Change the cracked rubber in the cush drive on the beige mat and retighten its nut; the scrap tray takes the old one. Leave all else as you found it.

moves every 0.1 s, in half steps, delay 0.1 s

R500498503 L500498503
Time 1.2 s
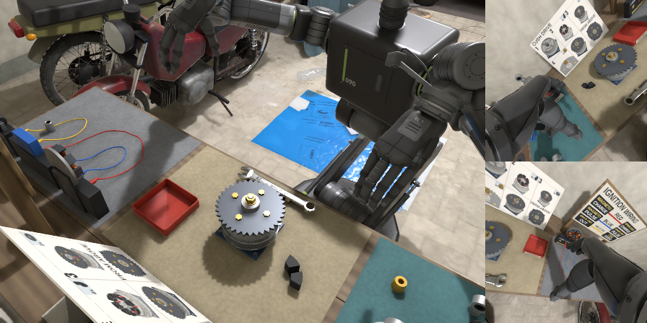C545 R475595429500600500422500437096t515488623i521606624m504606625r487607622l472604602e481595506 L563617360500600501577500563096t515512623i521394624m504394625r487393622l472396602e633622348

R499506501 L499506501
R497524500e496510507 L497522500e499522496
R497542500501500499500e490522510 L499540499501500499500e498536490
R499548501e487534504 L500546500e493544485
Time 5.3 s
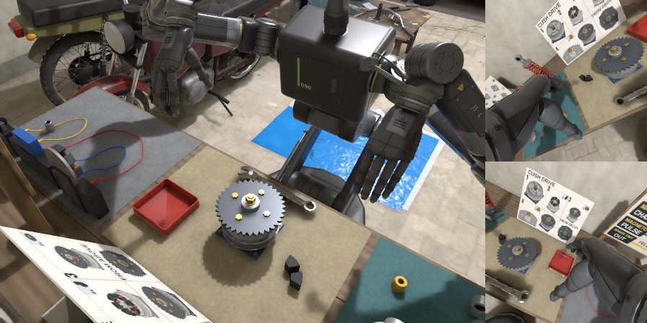C545 R477607409535592485445508417096t515488623i521606624m504606625r487607622l472604602e443604497 L564626372500600501559500581096t515512623i521394624m504394625r487393622l472396602e635630375

R571488490487504435500e491514520
R574480495489506427500e490516522
R573472498491508419500e490520522
R569460498496508411500e491516524
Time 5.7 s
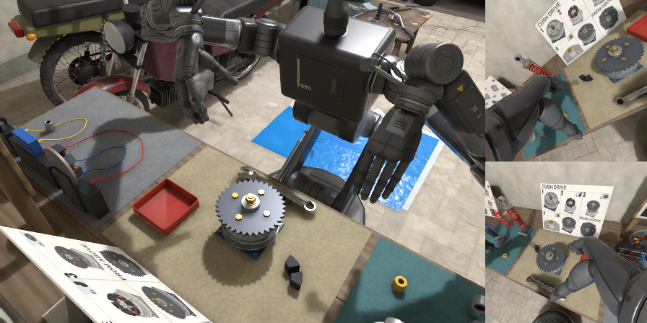C545 R492604406571567477450525417096t515488623i521606624m504606625r487607622l472604602e441607501 L564626372500600501559500581096t515512623i521394624m504394625r487393622l472396602e635629375

R559450502499512405500e490520527
R544444504507514398500e490522527
R528434504512516391500e491522528
R508428502517518385500e491522528
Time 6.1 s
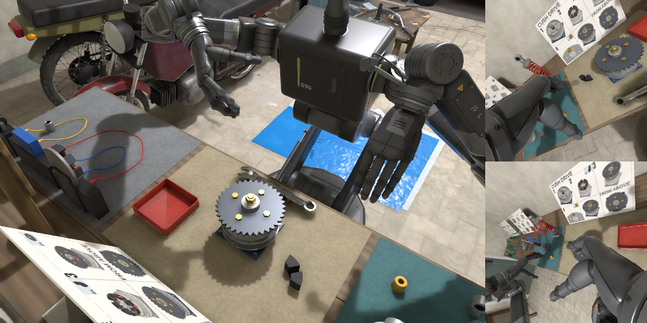C545 R503593406595512470468553421096t515488623i521606624m504606625r487607622l472604602e439610506 L564626372500600501559500581096t515512623i521394624m504394625r487393622l472396602e635629375

R487430498521518383500e491522528
R461436493525520378500e492522530
R436446490529522373500e494520534
R412458490531522369500e495520535
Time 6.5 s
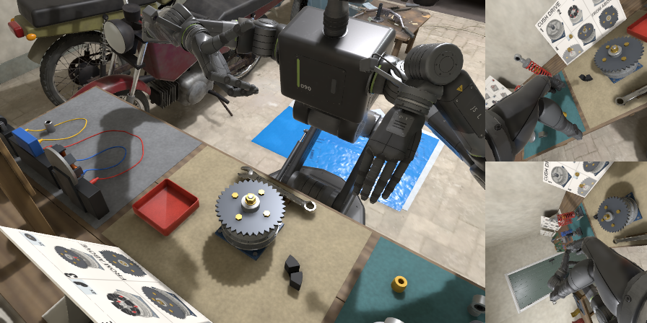C545 R499578404572447455512573433096t515488623i521606624m504606625r487607622l472604602e438614512 L564626371500600501559500581096t515512623i521394624m504394625r487393622l472396602e635629375

R406456495528518379500e497512530
R410442502519514395500e499500522
R418434507514510406500
R417440510515510407500
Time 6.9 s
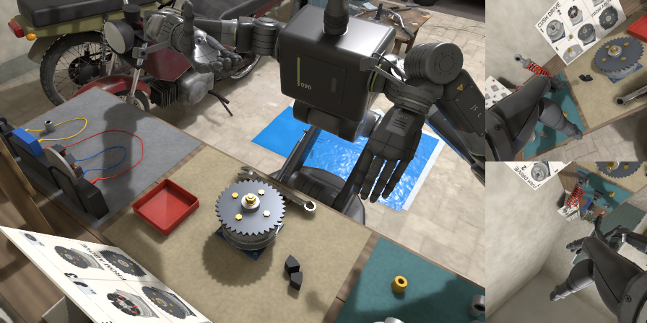C545 R479568403512422438558556440096t515488623i521606624m504606625r487607622l472604602e438614517 L564626372500600501559500581096t515512623i521394624m504394625r487393622l472396602e635629375

R417458510516510409500e501488513
R417474513517510408500e501492513
R422496509521508411500e501494513
R431504513523506414500e503486517
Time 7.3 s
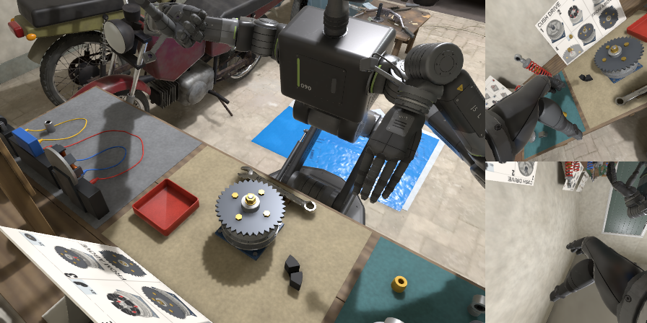C545 R461562404462438431578519440096t515488623i521606624m504606625r487607622l472604602e438612521 L564626372500600501559500581096t515512623i521394624m504394625r487393622l472396602e635630375

R444520515526506415500e502490515
R455534518527506416500e502492515
R466542518528504423500e502490515
R476552522531504423500
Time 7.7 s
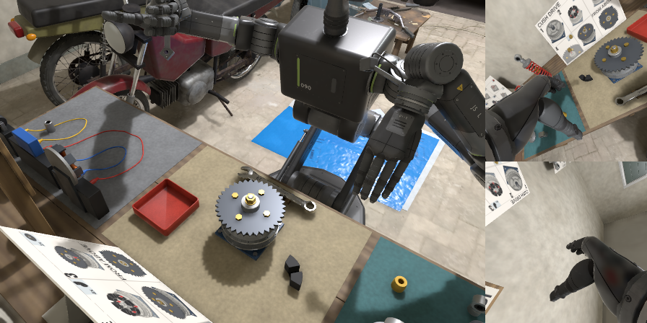C545 R449568406435480426576485437096t515488623i521606624m504606625r487607622l472604602e439610524 L564626372500600501559500581096t515512623i521394624m504394625r487393622l472396602e635629375

R479574527536508420500
R484592535541514417500
R492602545545516419500
R505600551547514423500
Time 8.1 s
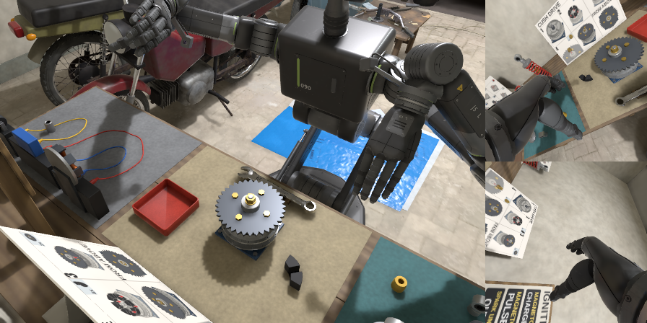C545 R445585412435534433558465426096t515488623i521606624m504606625r487607622l472604602e439609528 L564626372500600501559500581096t515512623i521394624m504394625r487393622l472396602e635629375

R517592555544514429500
R525582557543514435500e504496519 Le500498500
R531572560542512442500
R533562564541510448500
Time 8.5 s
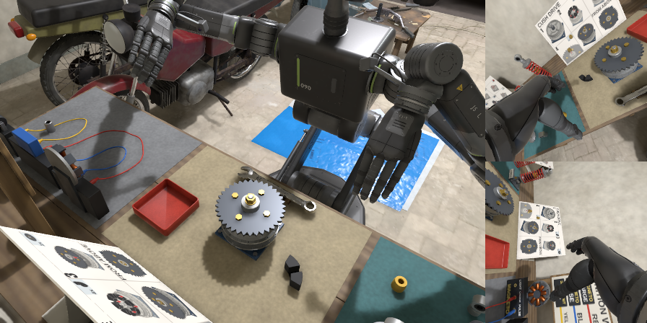C545 R449604423456578455533467412096t515488623i521606624m504606625r487607622l472604602e440609532 L564626372500600501559500581096t515512623i521394624m504394625r487393622l472396602e635629375

R535552563538510454500
R536542560536508460500
R536532556533508466500
R532524550529506471500
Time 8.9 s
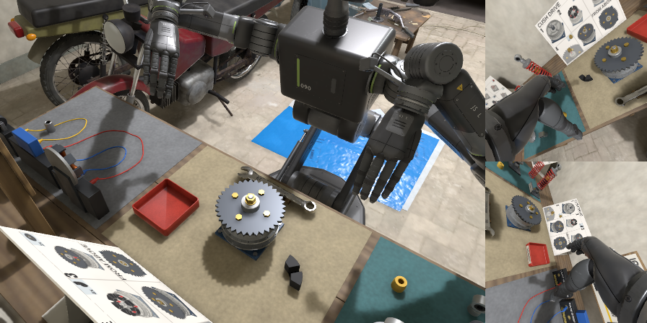C545 R457615436481596479520482404096t515488623i521606624m504606625r487607622l472604602e440610534 L564626372500600501559500581096t515512623i521394624m504394625r487393622l472396602e635629375

R529520545525504476500
R523514538521502480500
R518510531517502485500
R514506524512502488500
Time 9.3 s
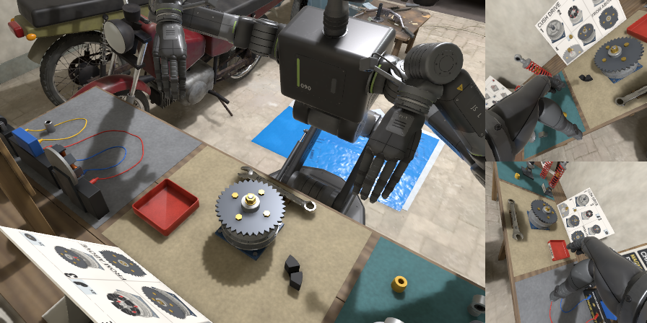C545 R463619445496600495516496401096t515488623i521606624m504606625r487607622l472604602e440610535 L564626372500600501559500581096t515512623i521394624m504394625r487393622l472396602e635629375

R511504514508502493500
R505500509
hold
R501498502
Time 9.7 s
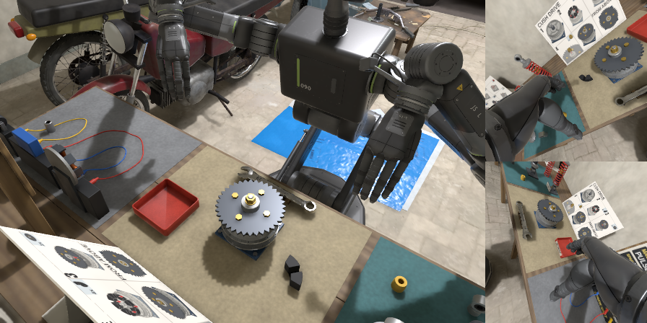C545 R464620447500600499514499401096t515488623i521606624m504606625r487607622l472604602e440611536 L564626372500600501559500581096t515512623i521394624m504394625r487393622l472396602e635629375

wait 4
R502496503
hold
hold
hold
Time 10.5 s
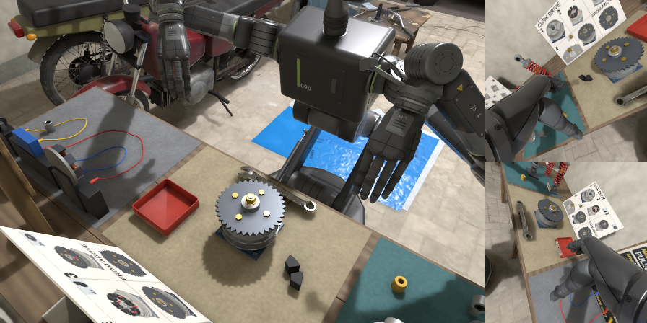C545 R464620448500600499514499401096t515488623i521606624m504606625r487607622l472604602e440611536 L564626372500600501559500581096t515512623i521394624m504394625r487393622l472396602e635629375

hold
Li499500500m500510500r500504501
Li497500500m500534493r500524499l501512505
Li495500500m501554471r501557481l505543504
Li495500500m502548457r502558455l507562480
Lm502525463r502536452l505548456
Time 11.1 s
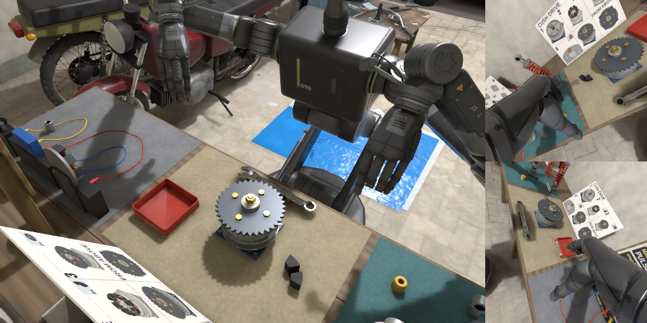C545 R464620447500600499514499401096t515488623i521606624m504606625r487607622l472604602e440611536 L564626372500600501559500581075t515512623i516395624m505449597r489451601l476442604e635629375

Lm501507481l502520459
Lm500502493r501501490l500502478
Lm500500495l501500495
Lm500500496r500500498l501500498
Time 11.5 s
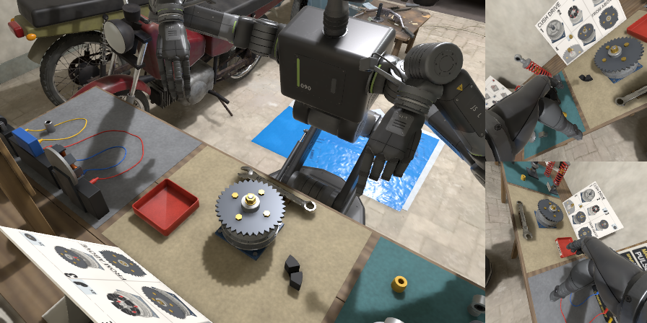C545 R464620447500600499514499401096t515488623i521606624m504606625r487607622l472604602e440611536 L564626372500600501559500581072t515512623i515395624m506457577r490460571l478462563e635629375

Lr500500495l500499497
Lr500499496l500499497
Lr500500498
Rr500499500 Lr500500499
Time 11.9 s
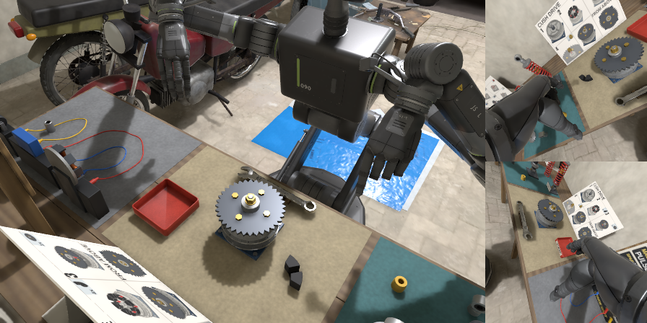C545 R464620447500600499514499401096t515488623i521606624m504606625r487607622l472604602e440611536 L564626372500600501559500581072t515512623i515395624m506456574r490460567l479461560e635629375

Ri501500500m501500500r500480501l501492504
Ri502500500r501448487l503463506
Ri502500500m502500500r502438457l507439486
Rr502460448l506448460
Rr502488462l504475456
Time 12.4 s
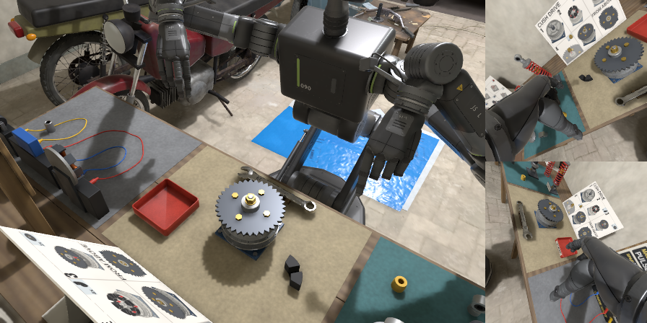C545 R464620447500600499514499401096t515488623i523605624m506606625r489544593l477550599e440611536 L564626372500600501559500581072t515512623i515395624m506456574r490460566l479461560e635629375

Rr501499488l500497475
Rr500500498l500500492
Rr500500498l501500498
Rr500500497l500500496
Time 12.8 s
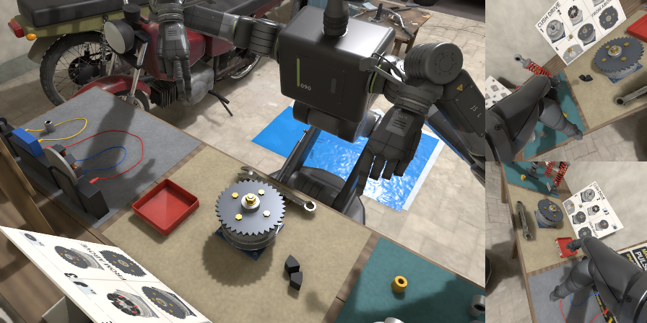C545 R464620447500600499514499401096t515488623i523606624m506606625r490540569l479538563e440611536 L564626372500600501559500581072t515512623i515395624m506456574r490460566l479461560e635629375

Rl500501497
Rl500500498
Rl500500499
R502500499t500503501i500494501m500497500 L497498502t500497501i500508502
R497512490t500508501i500489501m500492500e501498497 L479502503500506500500t500492502i500514502e488496496
R489526481t500512501i501486501m500488500e499502494 L452506505500512500500t500489501i500516501e477488493
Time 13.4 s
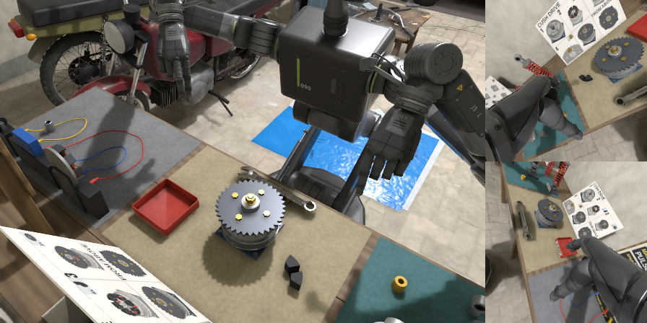C545 R464620447500600499514499401096t515489624i523601625m506604625r490540566l478539559e440610536 L564626372500600501559500581068t515511624i515400625m506456574r490460566l479461560e634629375

R480538470t500511500i501488500m500488500e497506490 L424510506500520500500t500488500i500511500e469476491
R476540468t500512500i500489500m500488500 L405508505500526500500t500490500i500510500e462464490
R479536473t500506500i500496500m500489500 L397510503500528500500t500489500i500512500e456462489
R484524481500500500500t500507500i500497500m500495500 L396510502499528503500t500488500i500511500e444476489
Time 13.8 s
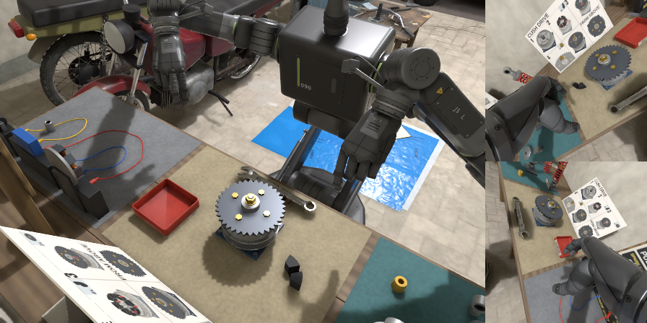C545 R460627441500600500514500401067t515505624i524585626m506589625r490540566l478539559e440612534 L548628372501600501570499572045t515496625i515416626m506456574r490460566l479461560e627623373

R492512491t500504500m500499500 L397514503499528503500t500489500i500510500
Rt500514499i499493499m500496499r500501498l501500499 L397516508499528503500t500490500i500505500
Rt500502500i500499500m500499500r500501500l501500500 L393520508499528503500t500491500i500504500
Rm500499500 L392520506499526503500t500494499i501510498m500500499r500500499l500500499
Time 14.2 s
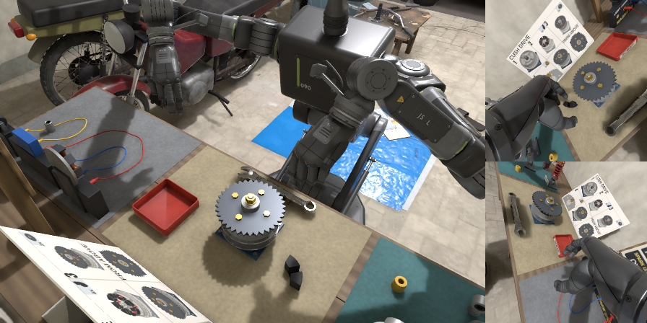C545 R459630439500600500515500401052t515515624i523581625m506583625r490540565l479539559e439612533 L528631373500600501582499557026t515483625i515427626m506457574r490460566l479461560e612623371

Rr500500501l500500501 L398522505498526501500t500500499i500501500m501500500r500499500l501500500
L416522504498522501500t500499500i500501500m500500501l500500501
L439520504499516503500i499496501m500500501l500500501
L462514502501512502500
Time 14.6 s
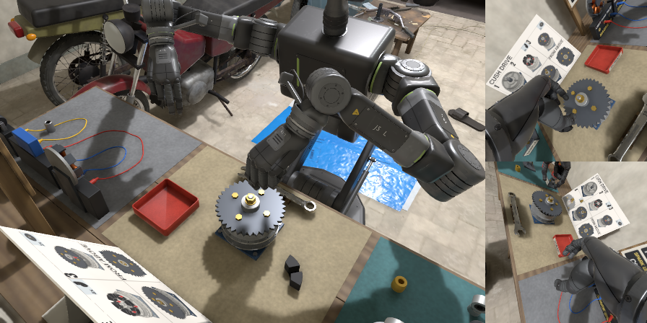C545 R458630440500600500514500401057t515511624i524583626m506583625r490540566l479539560e439612533 L510635374500600501590499543021t515479624i516431625m506457574r490459566l479461560e598625372

L482506501
Lr500501500
hold
hold
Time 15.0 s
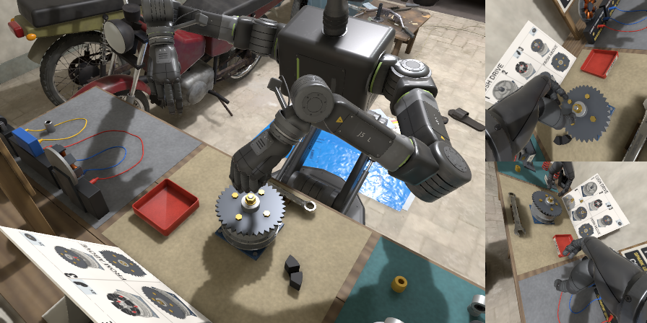C545 R459630440500600500514500401057t515511624i524583626m506583625r490540566l479539560e439612533 L506637374500600501592500540021t515478624i515429626m506457575r490460566l479461560e596626372

hold
hold
R503498498 L504496500
L505496501
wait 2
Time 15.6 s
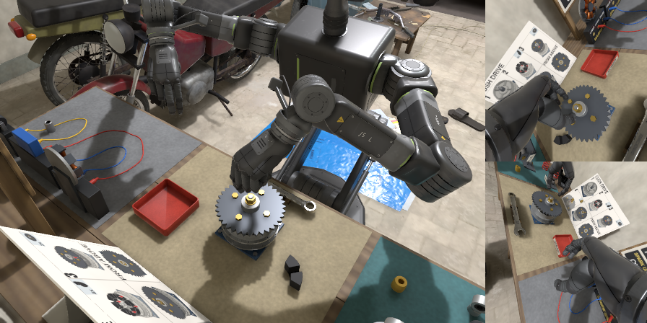C545 R459630439500600500514500401057t515511624i524583626m506583625r490540566l479539560e439612533 L506637374500600501592500540021t515478624i515429626m506457575r490460566l479461560e597626372

hold
L500516500498494501500
L500532500498488501500
L498542501500488500500e506516499
L498534501500490500500
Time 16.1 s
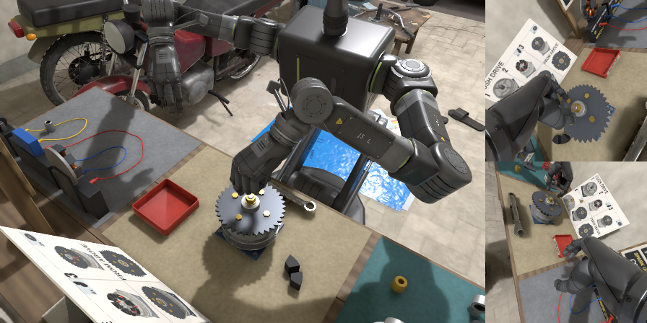C545 R459630439500600500514500401057t515511624i524583626m506583625r490540566l479539560e439612533 L506641374500600500590500544021t515478624i515429626m506457575r490460566l479461560e597628372

L501528502
L504522502
L505514501
hold
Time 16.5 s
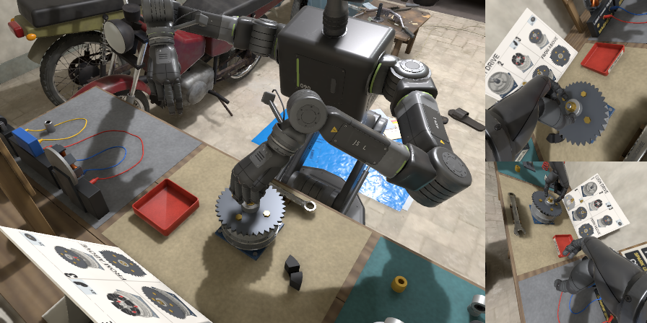C545 R459630439500600500514500401057t515511624i524583626m506583625r490540566l479539560e439612533 L505647374500600500588500547021t515478624i515429626m506457575r490460566l479461560e598630372

hold
hold
L500498500t500497500i500504500
L498498501t500491500i501510500
Lt500488500i500507500
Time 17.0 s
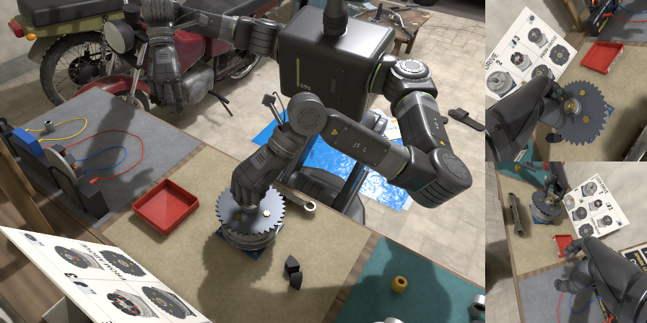C545 R459630439500600500514500401057t515511624i524583626m506583625r490540566l479539560e439612533 L505647374500600500588500547018t515476624i515431626m506457575r490460566l479461560e598630372

L500498500t499495500i500507500
Lt500499500i500504500
L502498499500494500500t500497498i501506498m500500499r500500499l500500499
L503500501500458500500t501491497i502509496m500500497r500500497l500500498
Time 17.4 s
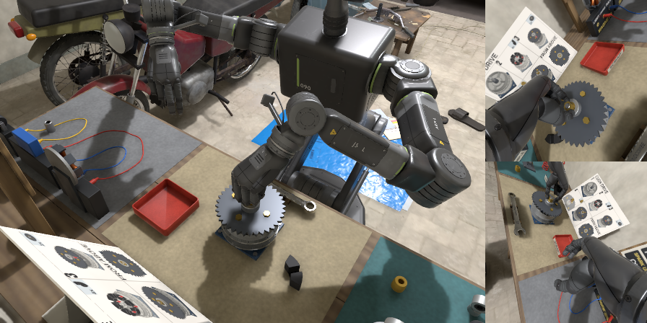C545 R459630439500600500514500401057t515511624i524583626m506583625r490540566l479539560e439612533 L505647374500600500588500547008t515471625i515439626m506457575r490460566l479461560e598630372

L503498501500418500500t501485495i502513495l501500497
L501496502500392500500m500500497r500500497e437468512
L501494502500386500500t504487496m500500497r500500497l501499497e431436518
L503496501500384500500m500500497r500500497e431404525
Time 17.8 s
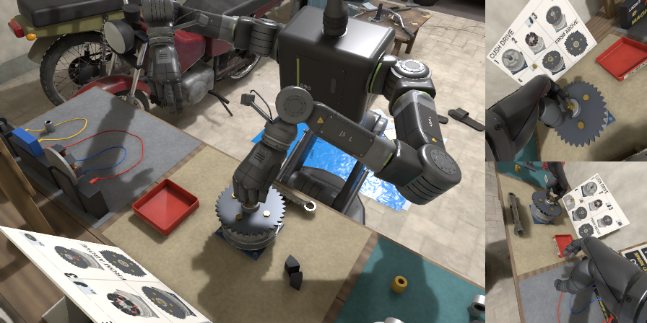C545 R459630439500600500514500401057t515511624i524583626m506583625r490540566l479539560e439612533 L504647374500600501552499586006t512469624i516440625m506456571r490460563l479461557e588624374

L503496501499386498500t507487497m500500497r500500497l500500498e430390535
L503496501499386498500m500500497r500500497l500500498e425392547
L502496499499394498500e428408555
R503496501 L502494499498426501500m500500497r500499498l500499498e450442541
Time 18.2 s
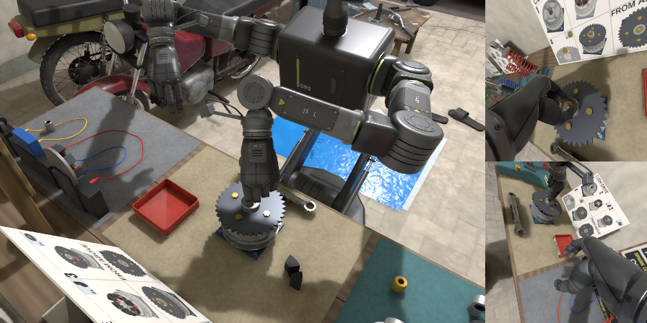C545 R459630439500600500514500401057t515511624i524583626m506583625r490540566l479539560e439613533 L504647373500600500479500598006t515469624i516440625m507456567r490460559l479460554e575604381

Le476474522
Lm500500497r500499498l500499498
hold
hold
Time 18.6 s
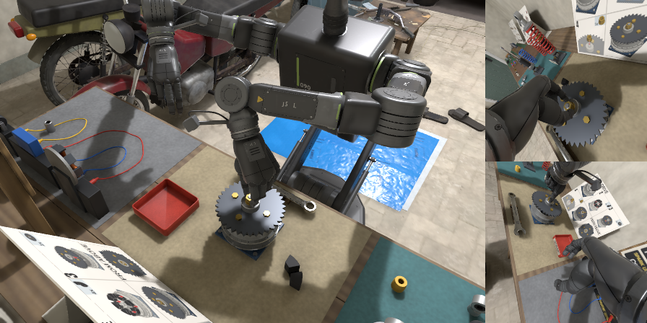C545 R459630439500600500514500401057t515511624i524583626m506583625r490540566l479539560e439612533 L504647373499600499457501590006t515469624i516440625m507456564r490459557l478459552e572601384

Lt502493498i501506498
Lt499500500i500499500m500500501r500500501l500500501
Lt500501500
Lt501502500i500499500
Lt501502500i500498500
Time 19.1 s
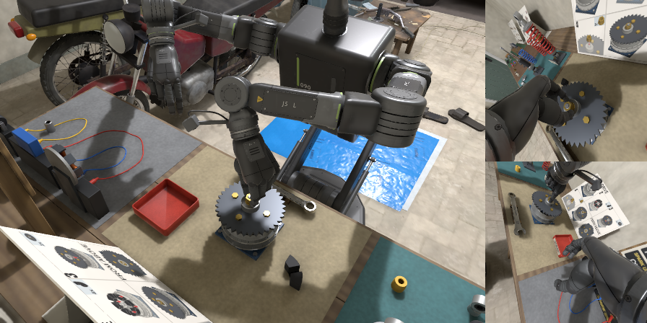C545 R459630439500600500514500401057t515511624i524583626m506583625r490540566l479539560e439612533 L504647373499600499457501590009t514471624i515438625m507456564r491459557l478459552e572601384

Lt501502500i500497500
Lt500508500i499491500m500501503r500500502l500500502
Lt500513500i499486500m500502504r500500504l500500503
Lt500516500i500483500m500500506l501502505
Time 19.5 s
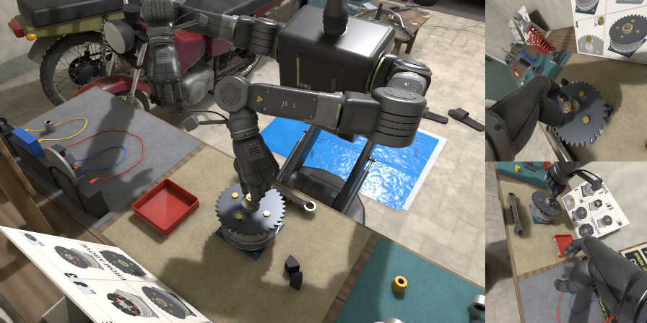C545 R459630439500600500514500401057t515511624i524583626m506583625r490540566l479539560e439612533 L504647373499600499457500590021t515479624i515429625m507457567r491459560l478459554e572601384

Lt500517500i500483500m500499506r499499504l500501503
Li500488500m499499505r499499503
Lr500500502l500500502
Lr500500502l501501503
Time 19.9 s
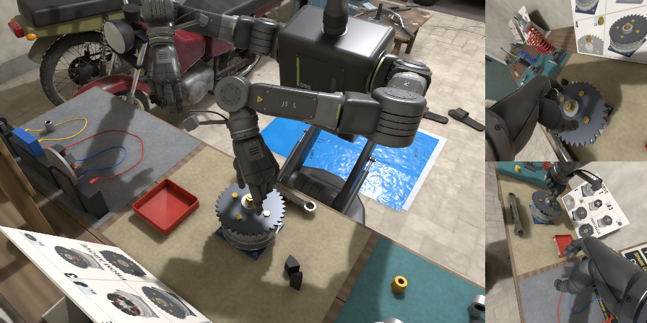C545 R459630439500600500514500401057t515511624i524583626m506583625r490540566l479539560e439612533 L504647373499600499457500590046t515495624i515411625m506457573r490459564l478460557e572601384

Lm500500501
Lr500501501
Lr500501501
L503498501500520500500e516480500
L503498501500560500500e549456492
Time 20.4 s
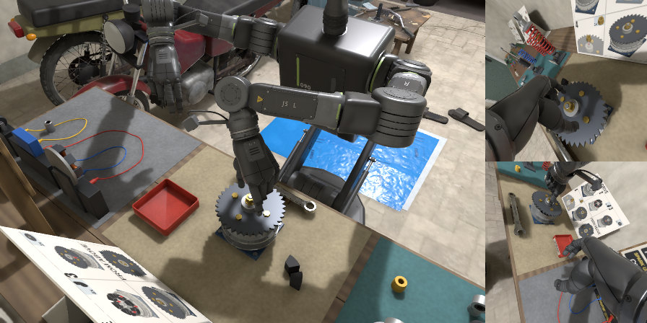C545 R459630439500600500514500401057t515511624i524583626m506583625r490540566l479539560e439612533 L504647373499600499458500591047t515496624i515411625m506457574r490460566l479461560e573600384

L504496500500592500500e578458482
L505498501502606499500e589490470
L503496501501608502500e591520462
L503500501501608502500
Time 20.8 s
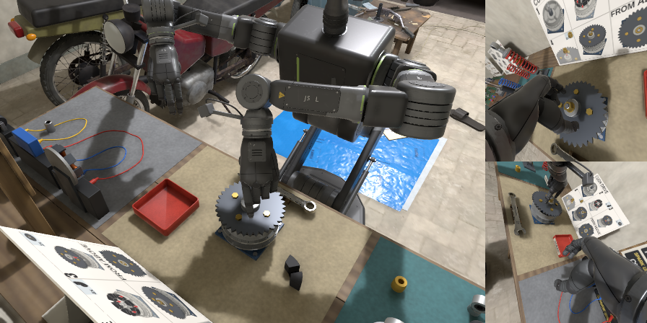C545 R459630439500600500514500401057t515511624i524583626m506583625r490540566l479539560e439613532 L504647374500600500516500599047t515496624i515411625m506457574r490460566l479461560e589596379

L500496496501584502500
L496494489498548501500
L490494483
L485496483501502502500
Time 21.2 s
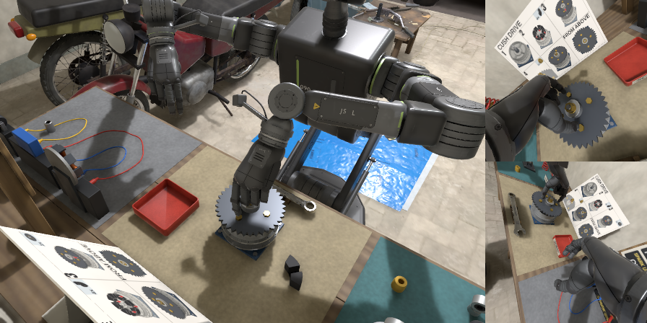C545 R459630439500600500514500401057t515511624i524583626m506583625r490540566l479539560e439613533 L504647372500600500559500580047t515496624i515411625m506457574r490460566l479461560e597601376

L490496487
hold
L502496499
hold
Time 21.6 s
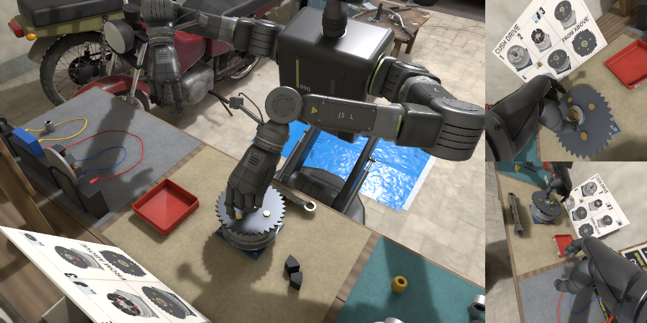C545 R459630439500600500514500401057t515511624i524583626m506583625r490540566l479539560e439613533 L502646370499600501559500580047t515496624i515411625m506457574r490460566l479461560e596601376

hold
L485498490
L470498481
L465498481
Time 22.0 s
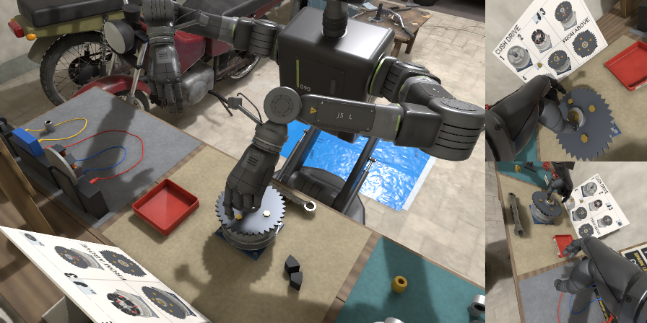C545 R459630439500600500514500401057t515511624i524583626m506583625r490540566l479539560e439613533 L499646369499600501559500580051t514500624i515411625m506457574r490460566l479461560e593601376

L475498485
L486498480t501492501e486498504
L497500476t499491501
L509498476t498491501
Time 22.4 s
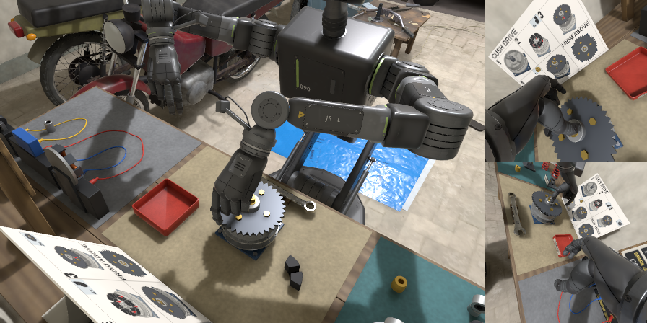C545 R458630439500600500514500401057t515511624i524583626m506583625r490540566l479539560e439613532 L495646366499600501559500580049t519497625i515411625m506457574r490460566l479461560e590602377

L516496481t496494500
L522496487t496498500
L525498492t496501499
L526498501t499503500
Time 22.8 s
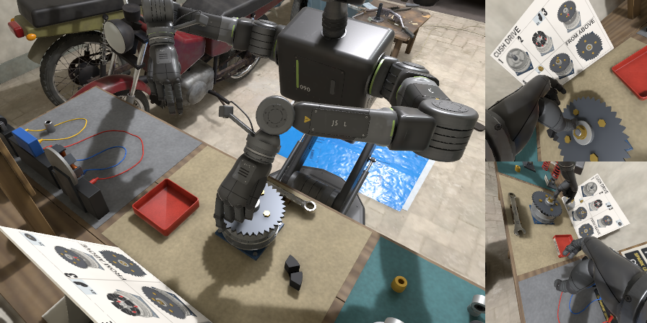C545 R459630439500600500514500401057t515511624i524583626m506583625r490540566l479539560e439613532 L498646362499600501559500581041t515490625i515411625m506457574r490460566l479461560e593602376

L524500509t499506500
L517498518t499509500
L511498522t500511499
L499498526t502512499
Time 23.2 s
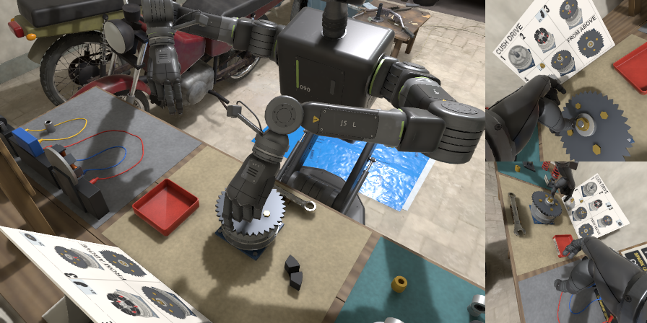C545 R459630439500600500514500401057t515511624i524583626m506583625r490540566l479539560e439613533 L501646364499600500559500581042t511490624i515411625m506457574r490460566l479461560e596602375

L489498525t504511499
L482498520t506509500
L475496513t508504500
L474498504t510499501
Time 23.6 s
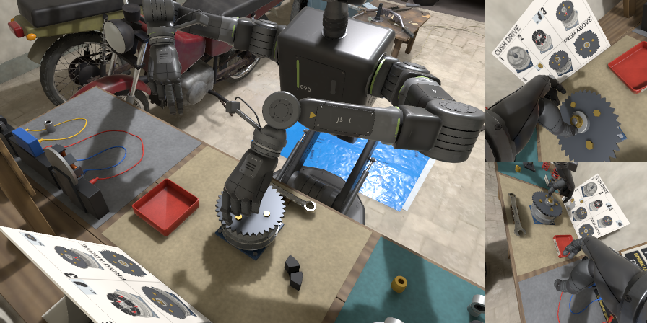C545 R459630439500600500514500401057t515511624i524583626m506583625r490540566l479539560e439613532 L499646367499600501560500580056t509504623i515411625m506457574r490460566l479461560e593602376

L475498497t510495501
L485500486t507492501
L493500481t502491501e492498502
L507498480t498495500
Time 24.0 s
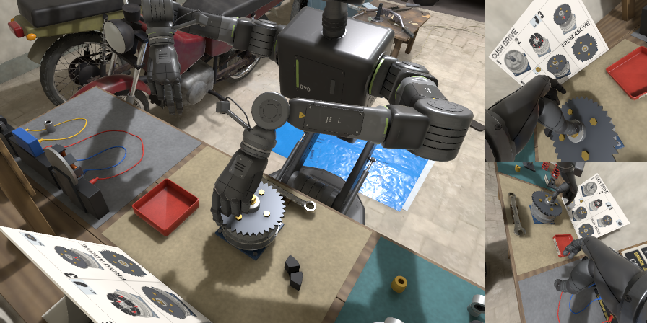C545 R458630439500600500514500401057t515511624i524583626m506583625r490540566l479539560e439613532 L495647365500600501559500580050t520498624i515411625m506457574r490460566l479461560e590602377

L516494484t495497500
L523496488
L529498490t491500500
L532500495t489503500
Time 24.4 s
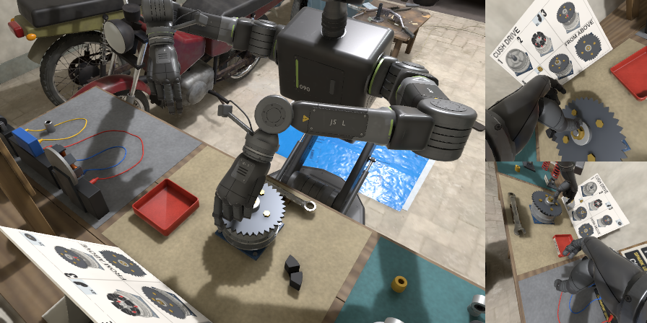C545 R458630440500600500514500401057t515511624i524583626m506583625r490540566l479539560e439613533 L497646363499600501559500581041t524490624i515411625m506457574r490460566l479461560e593602376

L531502505t487507500
L522502517t489510499
L512500523t495511499
L497496523t501504499
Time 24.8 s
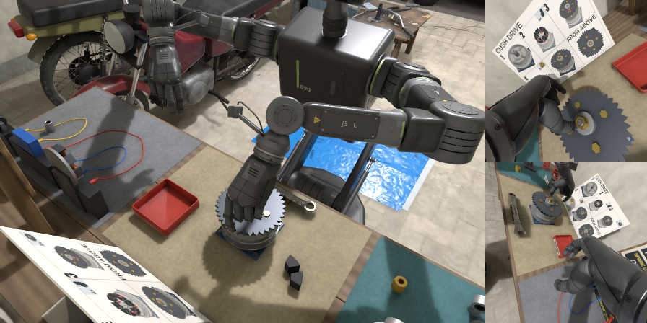C545 R459630439500600500515500401057t515511624i524583626m506583625r490540566l479539560e439613532 L502647364499600500559500581048t509497624i515411625m506457574r490460566l479461560e596602375

L489498521t504499500
L481498516t506497501
L477498509t507496501
L475498501t510494501
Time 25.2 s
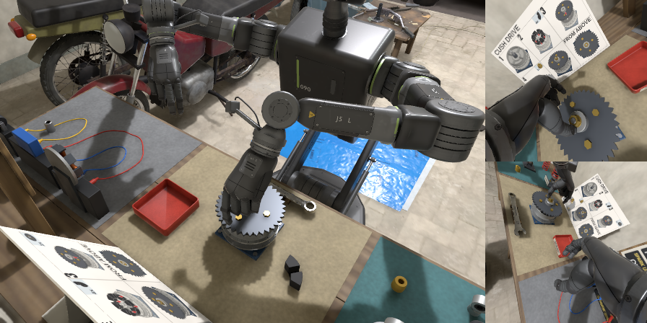C545 R459630439500600500514500401057t515511624i524583626m506583625r490540566l479539560e439613532 L499647367500600501560500580054t507502623i515411625m506457574r490460566l479461560e593602376

L475498494t512491502
L483496482t511488501
L494498478t504487501e495496503
L508496479t499494500
